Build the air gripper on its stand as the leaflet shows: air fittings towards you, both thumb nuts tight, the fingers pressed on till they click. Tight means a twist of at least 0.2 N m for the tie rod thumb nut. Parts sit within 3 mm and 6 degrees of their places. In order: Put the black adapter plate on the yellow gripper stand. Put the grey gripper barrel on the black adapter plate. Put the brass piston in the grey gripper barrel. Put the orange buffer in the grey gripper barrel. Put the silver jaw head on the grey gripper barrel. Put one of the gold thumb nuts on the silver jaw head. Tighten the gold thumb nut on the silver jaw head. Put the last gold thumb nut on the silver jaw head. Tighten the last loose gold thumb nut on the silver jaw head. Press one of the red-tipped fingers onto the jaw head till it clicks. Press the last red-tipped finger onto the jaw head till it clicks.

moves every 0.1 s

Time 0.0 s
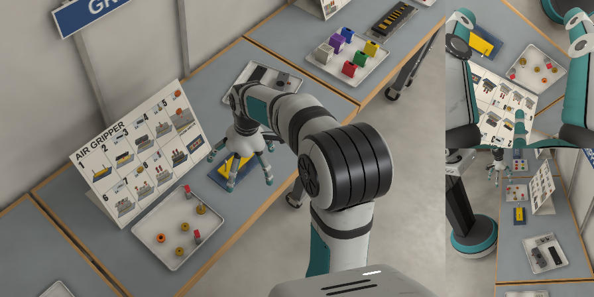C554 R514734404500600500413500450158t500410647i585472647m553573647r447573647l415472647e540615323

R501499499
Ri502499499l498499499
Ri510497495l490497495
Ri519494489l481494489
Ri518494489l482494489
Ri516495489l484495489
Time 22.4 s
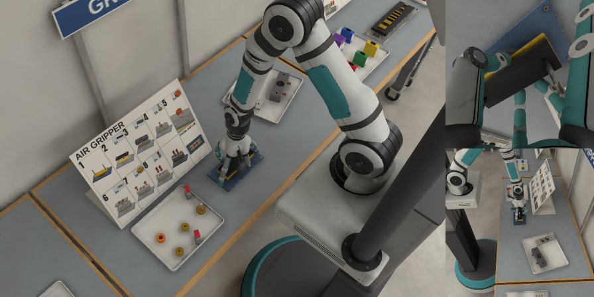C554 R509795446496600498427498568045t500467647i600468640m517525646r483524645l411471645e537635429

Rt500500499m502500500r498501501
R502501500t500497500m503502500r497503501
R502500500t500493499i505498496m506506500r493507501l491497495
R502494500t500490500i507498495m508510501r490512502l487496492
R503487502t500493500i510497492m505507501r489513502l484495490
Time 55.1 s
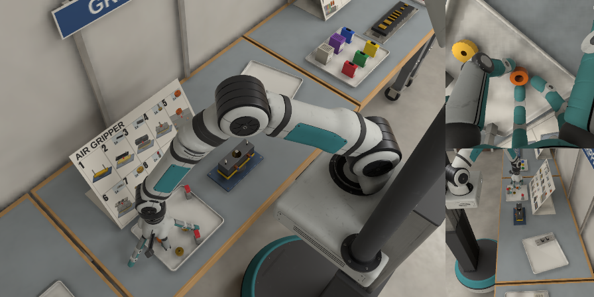C554 R453802379500600500448500585031t500477647i613463629m514520646r486519647l391465633e510655385

Rt500505500m497496500r503496500
Rt500505500m497496500r503496500
Rt500505500m497496500r503496500
Rt500500499m497496500r500500499
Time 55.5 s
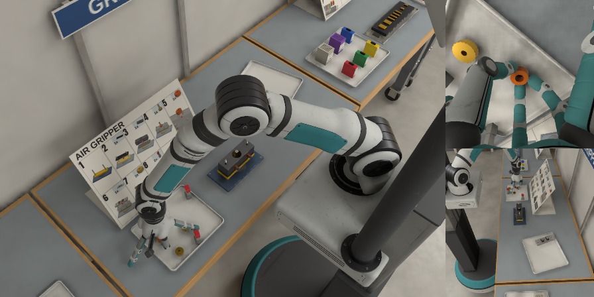C554 R453802379500600500448500585023t500481648i613463629m512516647r488517648l391465633e510655385

Rt500505497m498497498r503496497
Rt500511494i497501503m496493495r506492495l499499499
Rt500515492i494502505m494491494r508489494l502500502
Rt500512494m495493495r506491495l505501504
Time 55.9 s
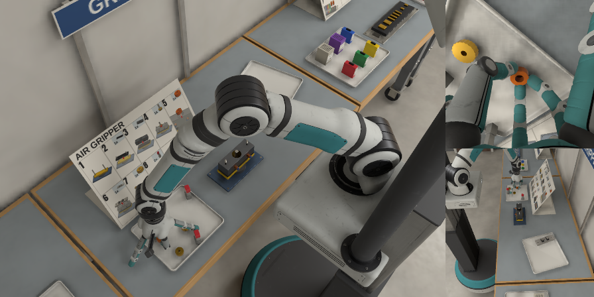C554 R453802379500600500448500585021t500482646i609464633m511515646r489516647l393465634e510655385

Ri494502505l506502505
R502496502i494502505l506502504
R504489504i494502505l504502503
R511480511500501500500i494502504l503501502
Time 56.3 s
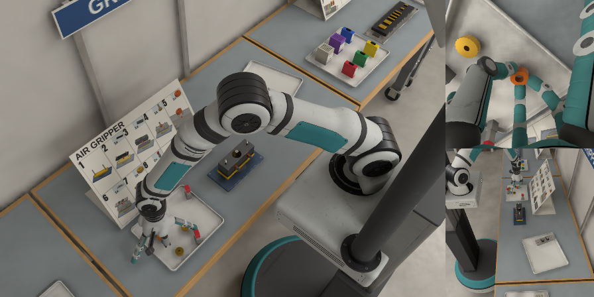C554 R453800380500600500448500585022t500482646i603466637m511515646r489516647l399467639e511653385

R521472522500502500500i494502504l505502503
R530468534500504500500
R538469543500505500500i495502503m495492496r505490495
R543473547500505500500t500513493m494491495r506489494l504501502
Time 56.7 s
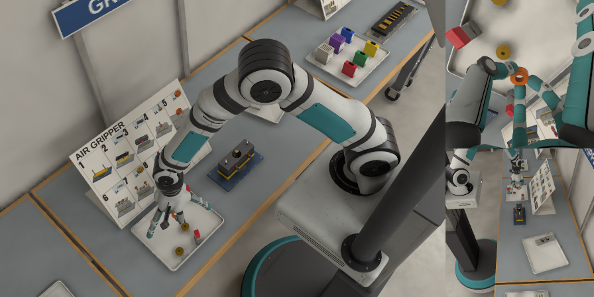C554 R467787396499600499453500588022t500482646i596468642m511515646r489516647l404469642e521639393

R545477549501505500500t500514492i496501502m493490494r507488493l505501502
R545480551501505500500t500515492i497501502r508488493
R546481551501505499500i497501502l504502502
R546483552500505499500i497501501l503501502
